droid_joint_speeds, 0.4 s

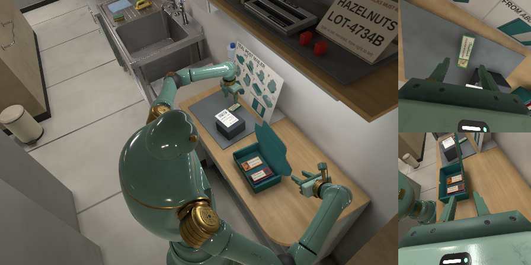R joints 52 37 -36 90 134 -100 -24, 493 -132 189, -9 82 -57, 100 5 -7, 40. L joints 63 69 -60 85 113 -107 67, 463 484 104, 0 0 -100, 33 -95 0, 67. Torso joints 368. Base. Camera 71 -570 1212, 10 63 -77, 93 -34 -16

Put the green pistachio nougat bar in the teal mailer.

[0.00, 0.01, 0.00, 0.01, 0.00, 0.00, 0.00, 0.64, -0.28, -0.19, -0.03, -0.27, -0.34, 0.46, -0.29, 0.47, 0.000, 0.000, 0.000, 0.000]
